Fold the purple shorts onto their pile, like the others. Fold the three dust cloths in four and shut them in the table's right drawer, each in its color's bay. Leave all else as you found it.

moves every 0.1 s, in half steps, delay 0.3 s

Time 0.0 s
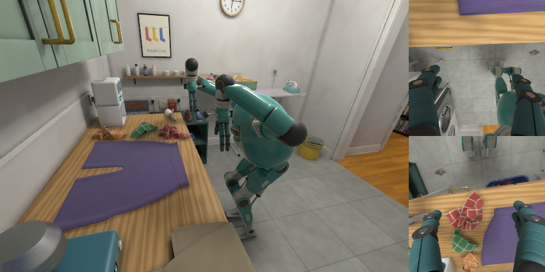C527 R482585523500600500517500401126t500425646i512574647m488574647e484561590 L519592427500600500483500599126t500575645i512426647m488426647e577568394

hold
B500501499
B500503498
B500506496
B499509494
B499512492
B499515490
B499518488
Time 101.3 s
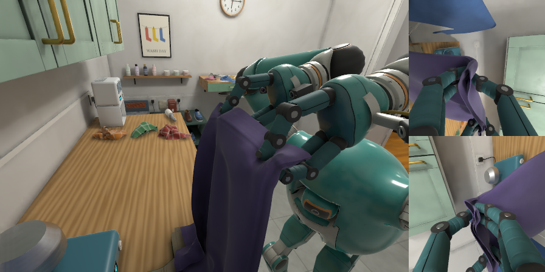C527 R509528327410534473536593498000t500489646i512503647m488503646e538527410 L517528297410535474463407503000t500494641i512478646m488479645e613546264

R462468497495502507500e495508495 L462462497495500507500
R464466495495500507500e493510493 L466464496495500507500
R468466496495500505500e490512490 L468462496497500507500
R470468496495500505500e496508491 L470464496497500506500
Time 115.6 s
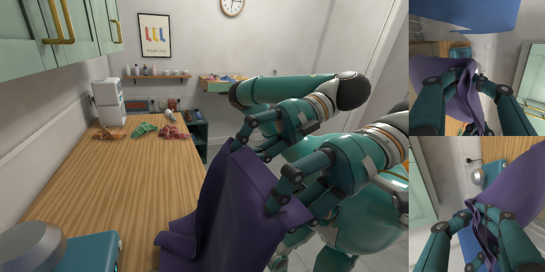C527 R518546324414544475543590508000t500489645i512503647m488503646e531538401 L523548294413543476457410493000t500494641i512478646m488479645e619553257

R532516504503500496500 L534518504503498494500
R531514506503500496500e513488496 L531516506503500494500
R531514506503500496500e520480502 L531516508501500496500
R531512506501500496500e516484499 L533516508501500496500m500518493
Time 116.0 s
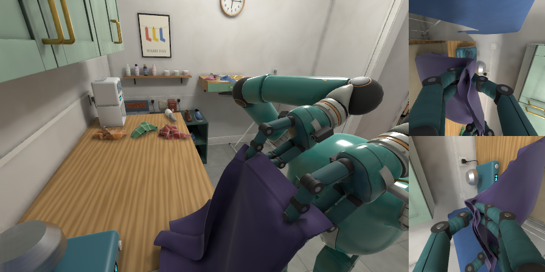C527 R526549325415547476546588510000t500489645i512503647m488503646e534535401 L531553295414546477455411490000t500494641i512478646m488479645e625554256

R529514506501500496500e509494494 L531516506503500496500
R528512505503500496500e507498493 L528514505503500496500
R525512507503500496500 L528514505503500496500
R525508507501500496500 L527510507503500496500
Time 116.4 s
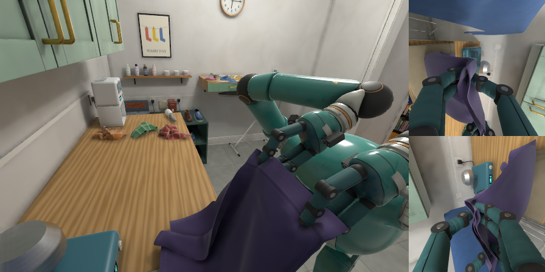C527 R532553327416549477548587511000t500489645i512503647m488503646e537532400 L539556297416549477452413489000t500494641i512478646m488479645e630555255

R525508507503500496500 L525510507501500496500
R524508504 L524510504501500496500
R522508504500500498500e511492496 L522510504
R519508506501500496500e510492500 L522508504502500498500
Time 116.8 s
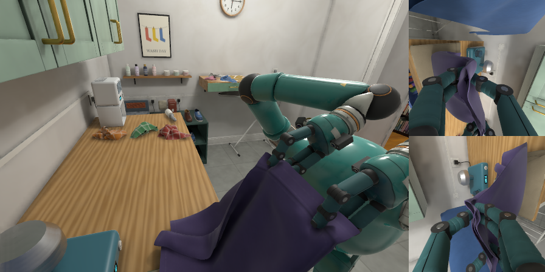C527 R538555328417552478550586512000t500489645i512503647m488503646e539532399 L545559298417551478450414488000t500494641i512478646m488479645e634555254

R517508505e508494500 L519508506503500496500
R517506505e509494498 L517508505
R515504505500500498500e509494498 L514504503
L508502501
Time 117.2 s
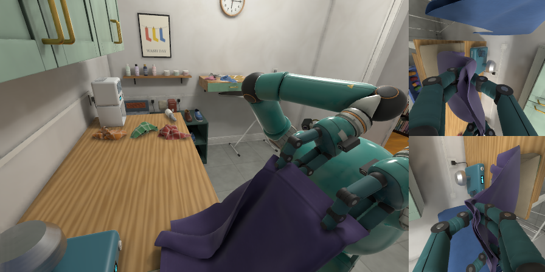C527 R543557329418554478552584513000t500489645i512503647m488504646e541531398 L549562299418553479449415487000t500494641i512478646m488479645e637556253

hold
R500500500 L500500500500500498500
hold
hold
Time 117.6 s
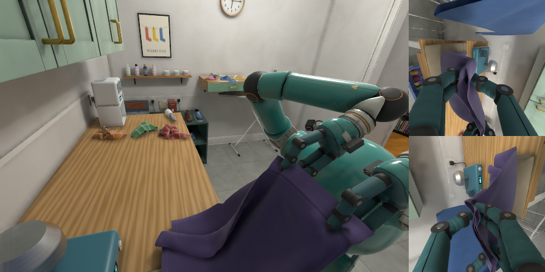C527 R545558330419554478553584513000t500489645i512503647m488504646e542530397 L552562300418554479448416486000t500494641i512478646m488479645e639556253

hold
hold
hold
hold
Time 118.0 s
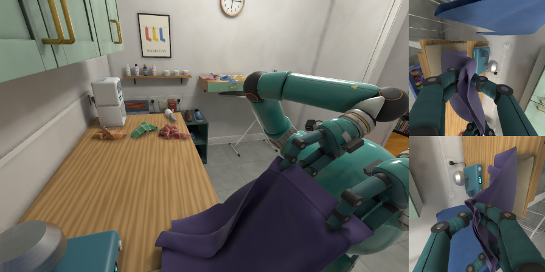C527 R545558330419554478553584513000t500489645i512503647m488504646e542530397 L552563300419554479447416486000t500494641i512478646m488479645e639556253

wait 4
R492492499500500502500 L492492499500500502500
R484484497499500504500 L484484499497500504500
R478480496497500504500 L476478497497500504500
R474478495495500503500 L472474497497500504500
R470474496495500505500 L470470496495498505500
R468472498497500506500 L468466498495498507500
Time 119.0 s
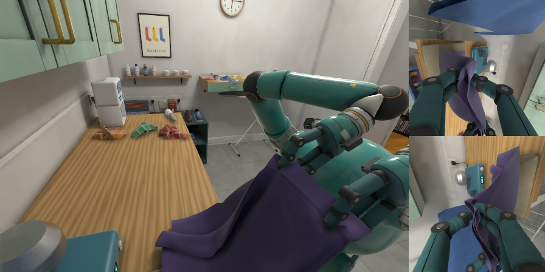C527 R543556329418553478551585513000t500489645i512503647m488503646e542530398 L549560300418553479449415487000t500494641i512478646m488479645e637555254

R466468498495500505500 L465464500495500507500e473484511
R464466497495500507500 L462460499493500507500e473484511
R462464499495500507500 L459456500492500509500e469484514
R459462500495500507500 L457454500494500509500
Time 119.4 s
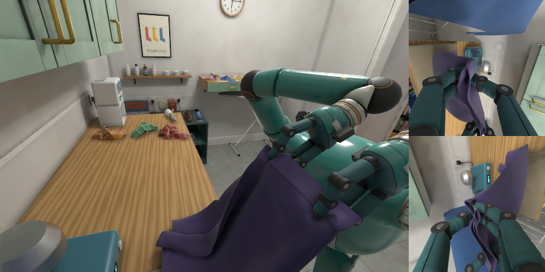C527 R535549328416549476548587510000t500489645i512503647m488503646e540529402 L541552299416549476452413490000t500494641i512478646m488479645e629553256

R457458502492500509500 L457450500492500509500
R457458502490500508500 L455450502490500508500
R455456504490500508500 L455450504490502508500
R454456506490502508500 L454448506490502508500
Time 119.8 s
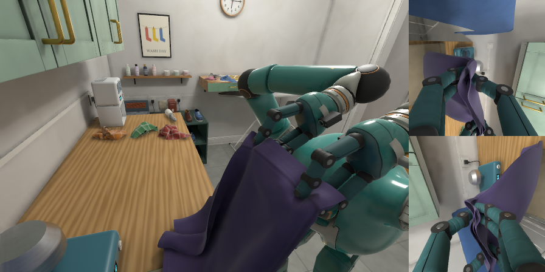C527 R527542328414544475544590506000t500489645i512503647m488503646e539529405 L533543299414543474457410494000t500494641i512478646m488479645e624550258

R454456508488502508500 L454448508488500508500
R453456509488500508500 L455448512488500508500
R453456513488500508500e493496527 L459446515488502508500
R459456515488502508500 L461446513490502508500
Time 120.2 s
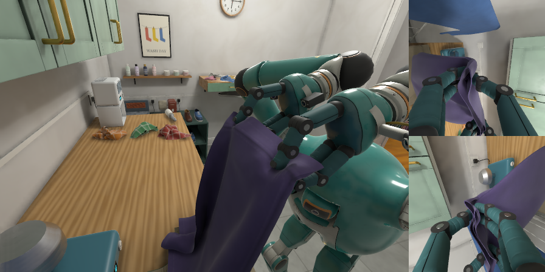C527 R516531329411536473538592498000t500489645i512503646m488503646e536529410 L521531300411536471462407503000t500494641i512478646m488479645e613546264

R465456514488502508500 L467446514490502508500
R471456515491500506500 L471448515490502508500
R475456516491500506500 L475450514491500506500
R479456516491502506500 L479452514491500504500e488476532
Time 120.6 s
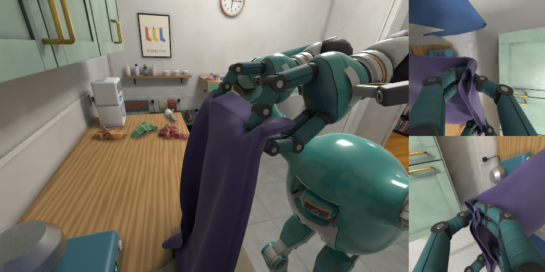C527 R507522332409530471534594491000t500489645i512503646m488503646e535528414 L513520302409530470466406509000t500494641i512478646m488479645e608542269

R481458515491502504500e493506503 L483454515491502504500
R483460515491500502500e492506500 L485456515493502505500
R485466513493500503500 L487460514493502503500
R487470514493502503500 L490464512493500503500
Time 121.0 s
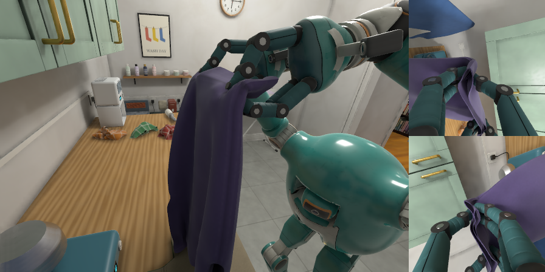C527 R501513335408524470530594484000t500489645i512503646m488503646e534528418 L508509306408524469470406516000t500494641i512478646m488479645e603538276

R492472511495502503500 L493468513495500503500
R494476509495500503500e498502500 L494474509495500503500e487496516
R497486506i500478488e496504497 L497484504e490502508
hold
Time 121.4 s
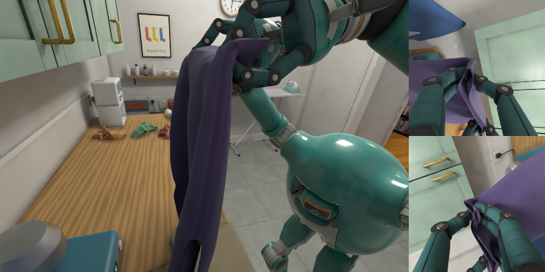C527 R498505338407522470528594479000t500489645i512503646m488503646e534529419 L505501309407521469472406521000t500494641i512478646m488479645e601534283

hold
hold
hold
hold
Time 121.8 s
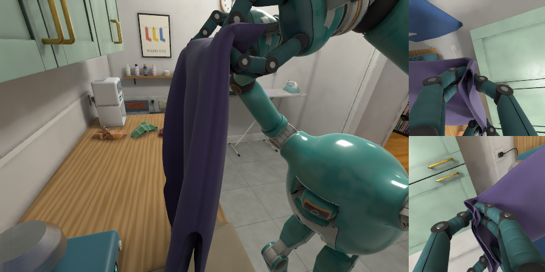C527 R497503339407520469528594478000t500489645i512503646m488504646e533529419 L504498309407520468473406522000t500494641i512478646m488479645e599533285

R539500511 L539500511e505506487
R560500517 L560500517e510506481
R483496495 L482498497
R391500471e475530473 L393500472
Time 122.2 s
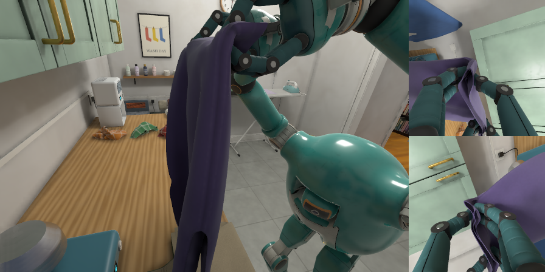C527 R498503339407520469528594478000t500489645i512503646m488504646e533529419 L505498310407520468473406522000t500494641i512478646m488479645e599533285

R451508489e481522480 L453508489
R579504523 L581504522
R562486516 L565486512499502504500
R438490482 L439492480
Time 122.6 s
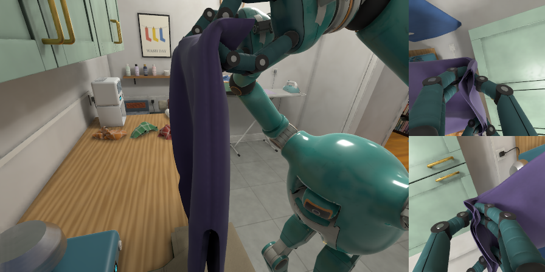C527 R492505338407522470529593479000t500489645i512503646m488504646e531531417 L499500309407521468471407522000t500494641i512478646m488479645e595535286

R432510483 L432510485
R550512516 L548512517
R576492517 L574492518
R472484487 L470484488
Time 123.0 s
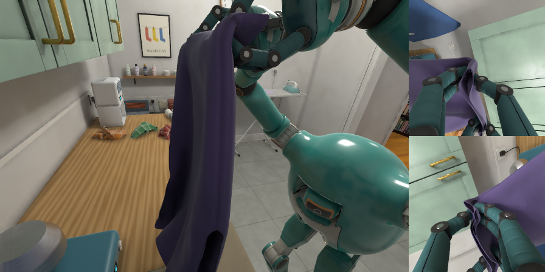C527 R493503338407520469528594478000t500489645i512503646m488503646e531531416 L501498308407520469473406522000t500494641i512478646m488479645e595535286

R417502478 L417502478
R507514507e509490508 L509514506
R579500521 L579502521
R506486499 L507488495
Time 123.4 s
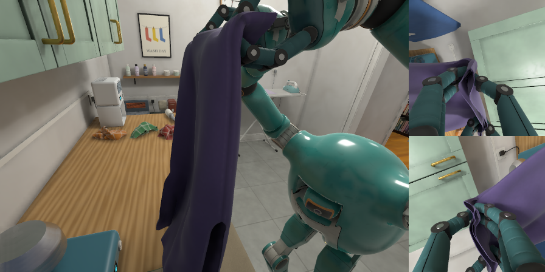C527 R493503337407520469528594478000t500489645i512503646m488504646e531532415 L500498308407520469473406522000t500494641i512478646m488479645e594536287

R423498479 L421500475
R482514501 L480516498e507498497
R583504526 L583508524
R568486517 L568488515
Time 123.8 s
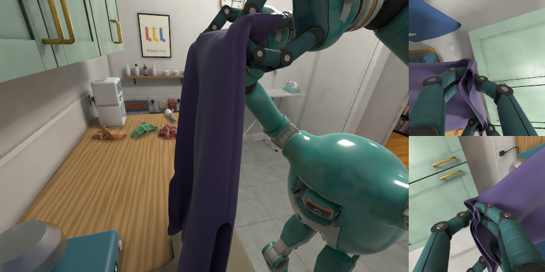C527 R498501338407519469527594478000t500489645i512503646m488504646e532530417 L505496309407518469474406523000t500494641i512478646m488479645e596535284

R481492494 L481492492
R439510486 L439510486
R463510493
L502496498
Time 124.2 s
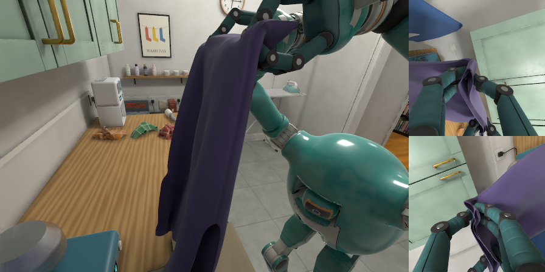C527 R504501340407519469526594478000t500489645i512503646m488504646e533530417 L512497311407518469474406523000t500494641i512478646m488479645e599534282

hold
hold
hold
hold
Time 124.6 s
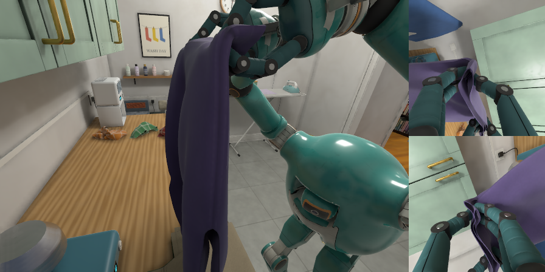C527 R498503339407520469527594478000t500489645i512503646m488504646e531531416 L505498309407519469473406522000t500494641i512478646m488479645e596535284

hold
hold
hold
R500498500
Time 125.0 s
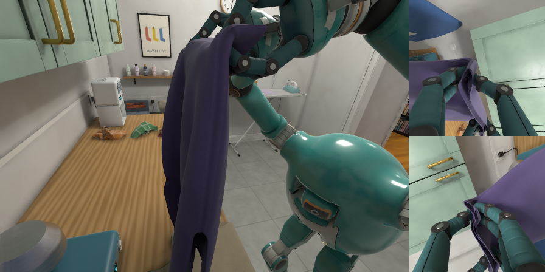C527 R497503339407520469528594478000t500489645i512503646m488504646e531531416 L504498309407519469473406522000t500494641i512478646m488479645e597535284

L500498500
hold
hold
hold
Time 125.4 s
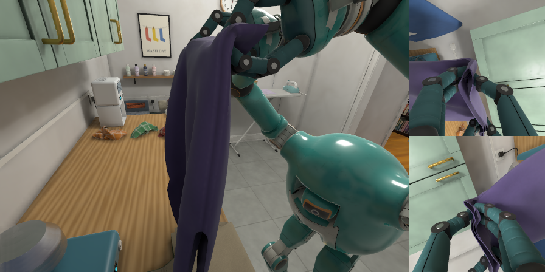C527 R497503339407520469527594478000t500489645i512503646m488504646e531531416 L505498309407519469473406522000t500494641i512478646m488479645e597535284

hold
hold
hold
hold
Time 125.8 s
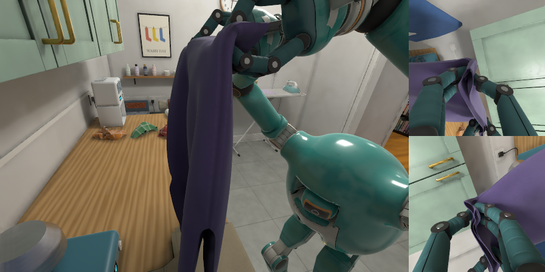C527 R497503339407520469527594478000t500489645i512503646m488504646e532531416 L505498309407519469473406522000t500494641i512478646m488479645e597535284

hold
hold
hold
hold
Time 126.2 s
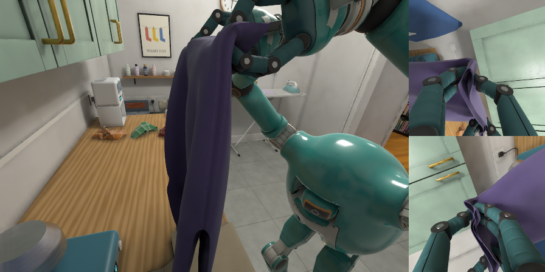C527 R497503339407520469527594478000t500489645i512503646m488504646e532531416 L505498309407519469473406523000t500494641i512478646m488479645e597535284

hold
hold
hold
hold
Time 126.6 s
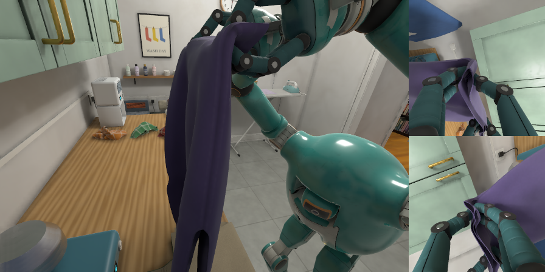C527 R497503339407520469527594478000t500489645i512503646m488504646e532531416 L505498309407519469473406523000t500494641i512478646m488479645e597535284

hold
hold
hold
hold
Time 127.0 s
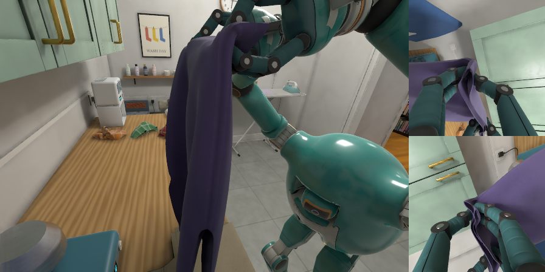C527 R497503339407520469527594478000t500489645i512503646m488504646e532531416 L505498309407519469473406523000t500494641i512478646m488479645e597535284

hold
hold
hold
hold
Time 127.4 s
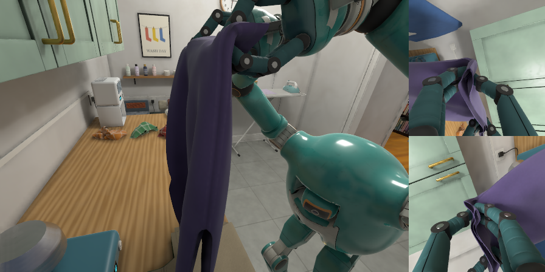C527 R497503339407520469527594478000t500489645i512503646m488504646e532531416 L505498309407519469473406523000t500494641i512478646m488479645e597535284

hold
hold
hold
hold
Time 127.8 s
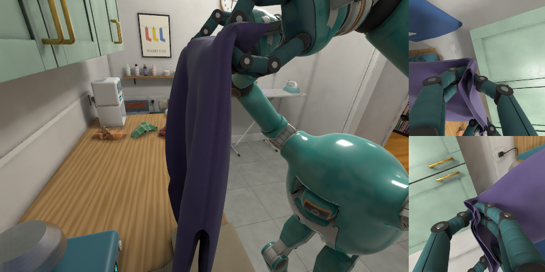C527 R497503339407520469527594478000t500489645i512503646m488504646e532531416 L505498309407519469473406523000t500494641i512478646m488479645e597535284

hold
R498500510 L498500510
R496500520 L494498519
R493500525 L493498525
R493500525 L491500525
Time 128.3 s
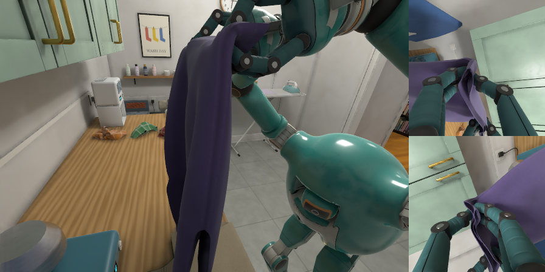C527 R497503339407520469527594478000t500489645i512503646m488504646e531531417 L505498310407519469473406522000t500494641i512478646m488479645e596535285

R491500525e497498526 L491500525
R491500527 L490502529
R492500533 L490500533
R491502535 L489500537
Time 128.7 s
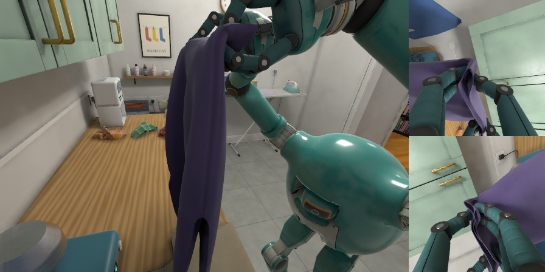C527 R496503344407520469527594478000t500489645i512503646m488504646e530532420 L503498315407519469473406523000t500494641i512478646m488479645e595534288

R489502535 L487500536
R489502537 L487500538
R488502541 L489500539
R488502542 L488502541
